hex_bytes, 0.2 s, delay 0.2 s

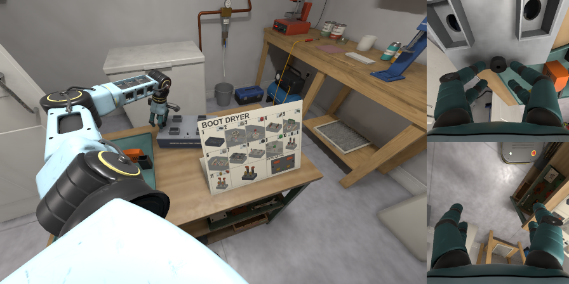R 414 290 -9, 0 100 0, -74 0 67, 112, tips 19 -66 131, 19 66 131, -19 66 131, -19 -66 131. L -265 502 582, -26 97 4, -15 0 -99, 39, tips 19 27 131, 19 -28 131, -19 -27 131, -19 27 131. Base. Head 42 48. Camera 604, 0 75 67, 100 0 0

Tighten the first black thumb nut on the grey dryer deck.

8008008008008008000008008008008008008008008008008008008007FC81E7CE7817F662CA72800800800800800800800800800800800800800800800800800
